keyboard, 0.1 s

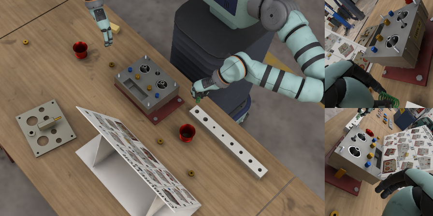R -130 1177 977, 1 100 0, 38 0 -93, 54, tips 13 6 105, 18 73 105, 3 72 105. L 200 1223 766, 0 100 0, 99 0 17, 3, tips 13 -29 104, 14 -51 105, 6 -38 52. Base. Camera 2143, 5 86 50, 100 -6 0

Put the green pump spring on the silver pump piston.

L> a11 r12 w8 x3
